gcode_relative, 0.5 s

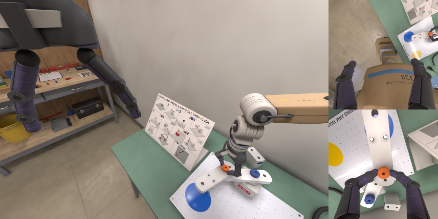R 322 -340 158, 0 0 -100, 100 5 0, 22, tips 0 -19 145, 0 20 146. L 276 64 546, 0 0 -100, 0 -100 0, 126, tips 0 75 146, 0 -74 147. Base. Camera 102 -21 668, 79 -18 -58, -22 -98 0

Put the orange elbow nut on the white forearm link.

T1 G91 G1 X0.1 Y0.3 Z0.2 A0.1 B0.2 C-12.0 S7.4
T1 M100 (thumb) 0.0 -3.3 1.7
T1 M100 (index) 0.0 4.4 2.8
